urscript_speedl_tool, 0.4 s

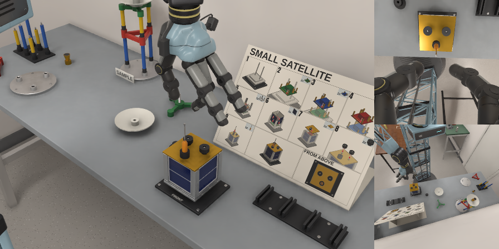R -4 480 763, 0 100 0, 74 0 -67, 40, tips 0 -33 176, 30 125 157, 0 30 178, -30 125 157. Base. Camera 774, 0 59 81, 100 0 0

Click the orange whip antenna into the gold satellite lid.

halt
